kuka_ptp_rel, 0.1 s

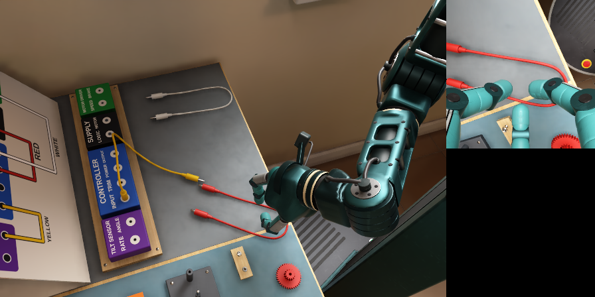R joints -109 -9 107 -57 -104 -90, 128 247 64, 27 4 -96, -95 -12 -27, 21, tips 0 -19 153, 16 9 153, -16 9 153. Torso joints 774. Base. Camera -5 544 757, 35 -39 -85, -68 -73 6

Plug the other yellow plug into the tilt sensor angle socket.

PTP_REL {A1 4.32, A2 1.19, A3 0.85, A4 1.04, A5 -0.78, A6 -0.85}
GRIP(21.1)
